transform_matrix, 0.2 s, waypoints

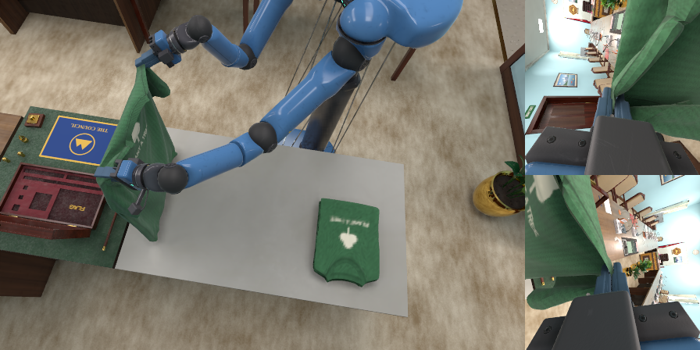R 684 -25 614, 92 -5 -40, 38 -21 90, 6. L 863 307 600, 83 -48 -29, -25 14 -96, 7. Base. Camera 594 755 1396, -17 -35 -92, -94 35 4
right matrix: 0.130 0.381 0.915 0.684 0.976 -0.213 -0.050 -0.025 0.176 0.900 -0.400 0.614; gripper: 0.006
left matrix: -0.502 -0.248 0.828 0.863 -0.865 0.141 -0.482 0.307 0.003 -0.958 -0.285 0.600; gripper: 0.007
base: 0.000 0.000 0.000

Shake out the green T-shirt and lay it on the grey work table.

right matrix: 0.129 0.375 0.918 0.701 0.976 -0.211 -0.051 -0.043 0.174 0.903 -0.394 0.632; gripper: 0.000
left matrix: -0.513 -0.285 0.810 0.881 -0.858 0.160 -0.488 0.288 0.010 -0.945 -0.326 0.614; gripper: 0.006
base: 0.000 0.000 -0.001
